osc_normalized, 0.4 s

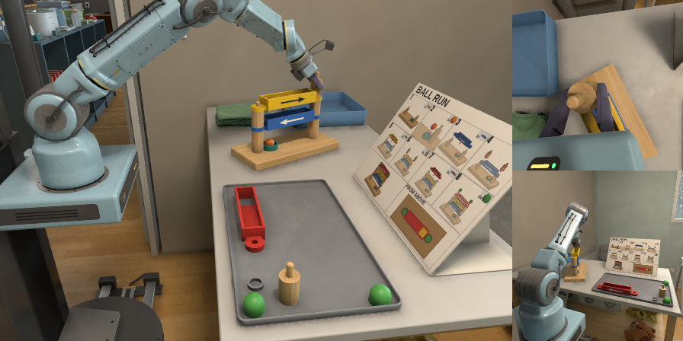R 752 244 209, 62 10 -78, 15 -99 0, 37. Base. Camera 404 -910 496, 12 89 -44, 99 -13 0

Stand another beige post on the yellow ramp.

[-0.013, -0.005, 0.046, -0.005, 0.008, 0.000, -0.26, 0.000, 0.000, 0.000]
